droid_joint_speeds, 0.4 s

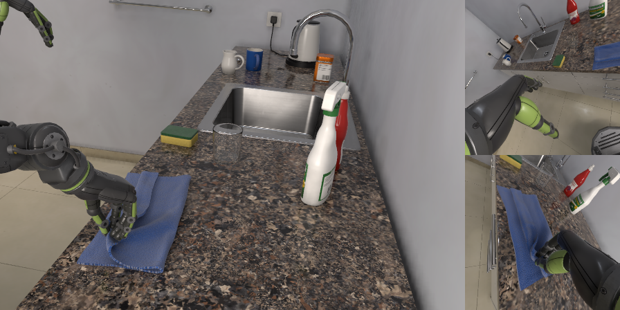R joints 36 105 -50 126 75 -39 28, 374 -399 49, -1 0 -100, 99 13 -1, 0, tips 18 40 125, 22 55 127, 4 48 126, -13 47 122, -28 49 110. L joints 127 31 -81 123 95 -98 92, 350 58 286, 0 0 -100, -100 0 0, 96, tips 15 12 123, 21 -106 124, 4 -106 125, -13 -107 122, -28 -104 102. Torso joints 422. Camera 189 -991 504, 54 71 -45, 81 -58 6

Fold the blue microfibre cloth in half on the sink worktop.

[0.00, 0.00, 0.00, 0.00, 0.00, 0.00, 0.00, 0.98, -0.013, -0.116, 0.057, 0.007, 0.085, 0.028, -0.007, 0.062, 0.017, 0.000, 0.035, 0.001, -0.003, 0.035, 0.000, 0.00, 0.00, 0.00, 0.00, 0.00, 0.00, 0.00, 0.00, 0.000, 0.000, 0.000, 0.000, 0.000, 0.000, 0.000, 0.000, 0.000, 0.000, 0.000, 0.000, 0.000, 0.000, 0.000, 0.000]
